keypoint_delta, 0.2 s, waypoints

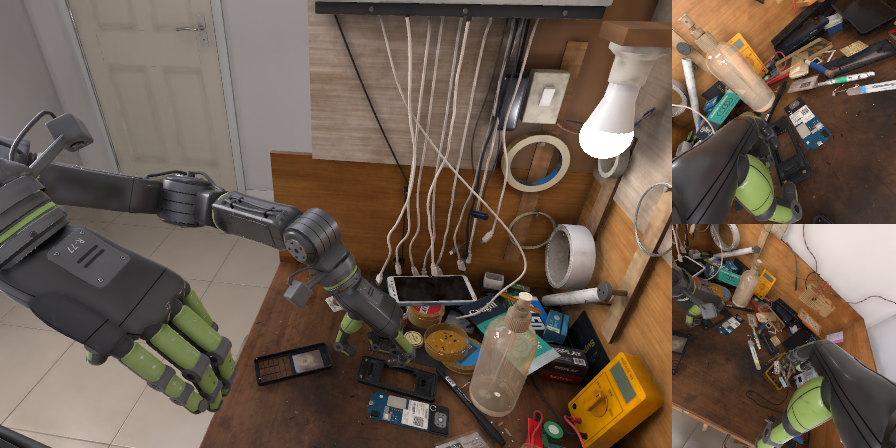R -150 289 230, 0 100 0, 99 0 -15, 96, tips 15 -12 123, 21 106 124, 4 106 125, -13 107 122, -28 104 102. L 57 524 417, -3 99 -10, -95 1 31, 30, tips 16 -16 107, 16 -78 108, 6 -44 74, -10 -40 66, -21 -39 59. Camera 1309, 0 54 84, 100 0 0

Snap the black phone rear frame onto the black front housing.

R500500500500500500500500500 L500515499500501501500501501t500500500i500500500m500500500r500500501l500500500
